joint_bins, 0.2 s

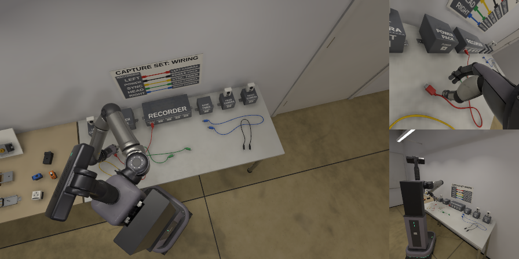R joints 97 28 43 118 76 87 15, 357 -160 91, 12 -2 -99, -19 -98 0, 26, tips 13 20 105, 20 59 105, 6 59 105, -8 34 55. Torso joints 827. Base. Camera -272 -78 1514, 21 -31 -93, -81 -58 1

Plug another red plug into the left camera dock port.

116 121 126 112 125 122 127 85 128 128 128 128 128 128 128 128 128 128 128 128 128 128 128 128
